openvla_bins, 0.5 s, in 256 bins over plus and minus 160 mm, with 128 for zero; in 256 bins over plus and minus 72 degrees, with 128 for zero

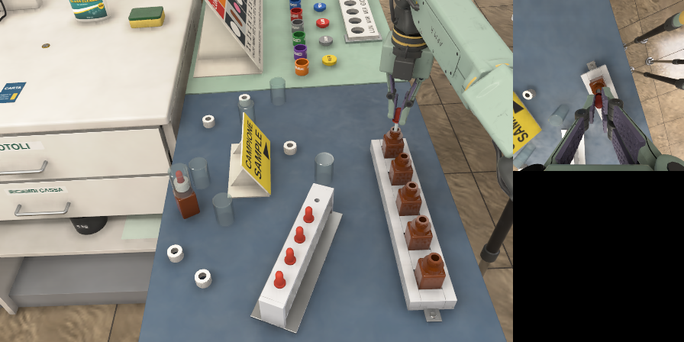R 270 -116 897, 8 70 71, 92 23 -33, 10. Base. Camera 715, -8 -70 -71

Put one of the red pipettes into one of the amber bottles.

130 140 140 128 128 128 15 128 128 128
